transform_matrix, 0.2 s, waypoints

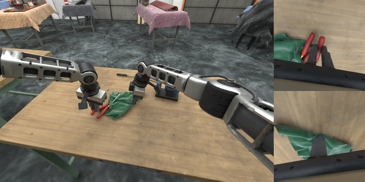R 538 42 866, -6 28 -96, -100 -6 4, 0. L 463 219 889, 5 12 -99, 21 97 13, 13. Base. Camera 122 4 1325, 73 3 -68, 5 -100 0
right matrix: 0.047 -0.997 -0.060 0.538 -0.958 -0.062 0.279 0.042 -0.282 0.044 -0.958 0.866; gripper: 0.000
left matrix: -0.976 0.210 0.053 0.463 0.215 0.969 0.120 0.219 -0.027 0.129 -0.991 0.889; gripper: 0.013
base: 0.000 0.000 0.000

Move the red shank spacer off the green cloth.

right matrix: 0.045 -0.997 -0.065 0.538 -0.960 -0.061 0.274 0.041 -0.278 0.050 -0.959 0.858
left matrix: -0.977 0.211 0.036 0.464 0.214 0.972 0.101 0.227 -0.014 0.107 -0.994 0.890; gripper: 0.006
